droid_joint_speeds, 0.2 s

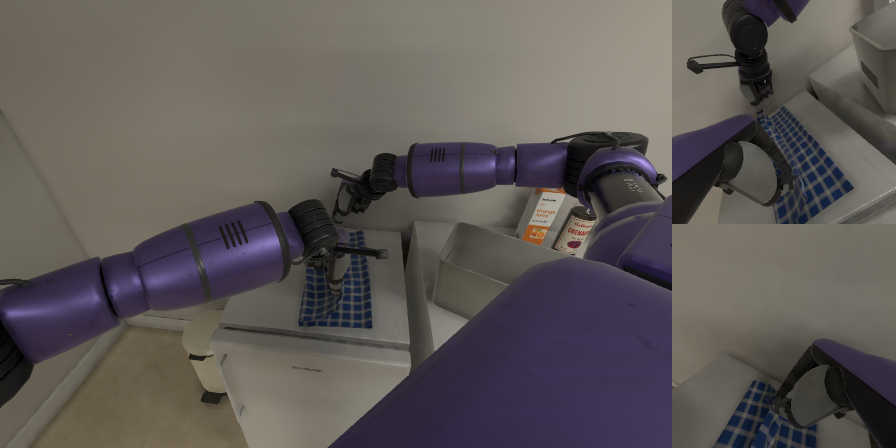R joints 86 72 -100 99 50 -45 92, 845 -630 101, 23 30 -92, 79 -61 0, 0, tips 28 70 216, 29 95 218, 12 79 109, -18 75 98, -38 73 89. L joints 83 -19 -94 75 -128 64 -120, 587 -432 104, -3 -2 -100, -74 68 1, 0, tips 28 -70 215, 29 -95 217, 12 -79 109, -17 -75 98, -38 -73 89. Torso joints 527. Head -38 34. Camera 113 -55 732, 65 -51 -57, -61 -79 1

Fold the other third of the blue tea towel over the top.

[-0.03, 0.06, -0.01, 0.01, -0.02, 0.10, 0.01, 1.00, 0.000, 0.000, 0.000, 0.000, 0.000, 0.000, 0.000, 0.000, 0.000, 0.000, 0.000, 0.000, 0.000, 0.000, 0.000, -0.08, -0.03, 0.03, -0.07, 0.00, -0.08, -0.09, 1.00, 0.000, 0.000, 0.000, 0.000, 0.000, 0.000, 0.000, 0.000, 0.000, 0.000, 0.000, 0.000, 0.000, 0.000, 0.000, -0.013, 0.00, 0.00]
